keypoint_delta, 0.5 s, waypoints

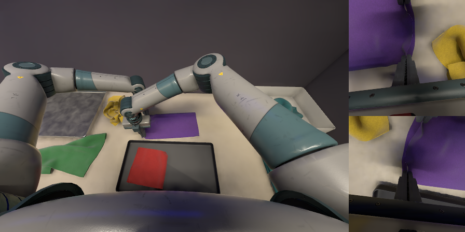R -179 665 323, 2 100 0, 100 -2 6, 2. L -175 665 459, 1 100 1, -100 1 -7, 2. Base. Camera 678, 0 82 57, 100 0 0

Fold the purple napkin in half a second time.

R505503499496500501505500502 L500504499494500500503500500 B500500500
